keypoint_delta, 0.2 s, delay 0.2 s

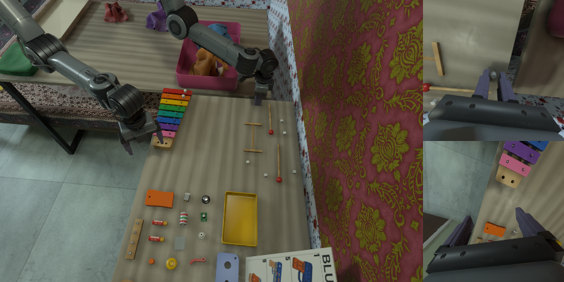R -221 672 429, 0 100 0, 91 0 41, 94. L 201 792 734, 0 100 0, 15 0 99, 22. Base. Camera 1618, 0 84 55, 100 0 0

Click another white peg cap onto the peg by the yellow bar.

R500500500 L499510499503501501503501501 B500500500
